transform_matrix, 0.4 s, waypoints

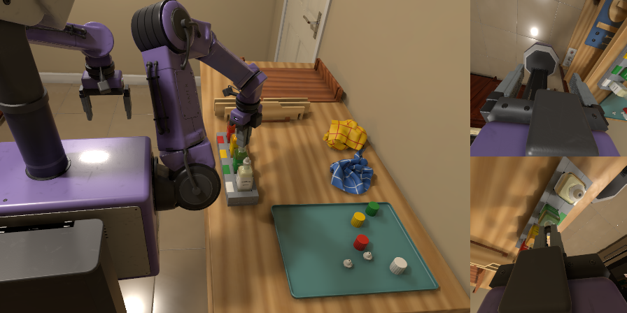R 379 -423 162, 1 0 -100, -66 75 -1, 11. L 420 -40 250, 0 0 -100, 0 -100 0, 94. Base. Camera -415 -202 801, 74 -19 -65, -18 -98 8
right matrix: -0.750 -0.662 0.008 0.379 -0.662 0.750 -0.004 -0.423 -0.003 -0.008 -1.000 0.162; gripper: 0.011
left matrix: 1.000 0.000 0.002 0.420 0.000 -1.000 -0.001 -0.040 0.002 0.001 -1.000 0.250; gripper: 0.094
base: 0.000 0.000 0.000

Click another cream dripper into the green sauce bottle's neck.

right matrix: -0.750 -0.662 0.005 0.379 -0.662 0.750 0.001 -0.424 -0.004 -0.003 -1.000 0.165; gripper: 0.000
left matrix: 1.000 0.000 0.001 0.421 0.000 -1.000 0.000 -0.041 0.001 0.000 -1.000 0.249
